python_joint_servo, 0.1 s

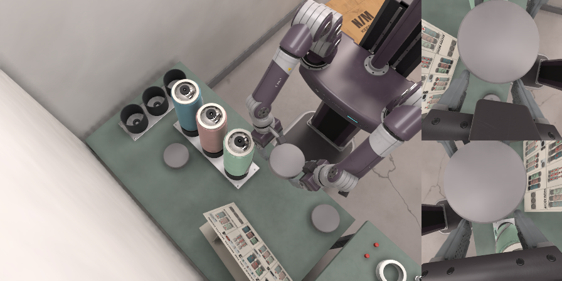R joints -6 25 6 106 -145 -46 -109, 449 -56 425, 1 41 -91, 100 0 1, 73. L joints -4 28 -1 110 34 46 -111, 449 74 425, 1 -41 -91, -100 -1 0, 73. Torso joints 741. Base. Camera 847 104 1574, -22 -27 -94, -71 70 -4
right.servo_j([-0.102, 0.430, 0.110, 1.843, -2.538, -0.803, -1.905])
right.gripper.move(0.073)
left.servo_j([-0.063, 0.489, -0.014, 1.918, 0.602, 0.810, -1.933])
left.gripper.move(0.073)
torso.move(0.741)
base.move(0.000, 0.000, 0.000)

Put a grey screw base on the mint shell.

right.servo_j([-0.105, 0.432, 0.112, 1.843, -2.519, -0.803, -1.917])
right.gripper.move(0.072)
left.servo_j([-0.068, 0.490, -0.012, 1.919, 0.622, 0.810, -1.944])
left.gripper.move(0.072)
base.move(0.002, -0.005, 0.000)
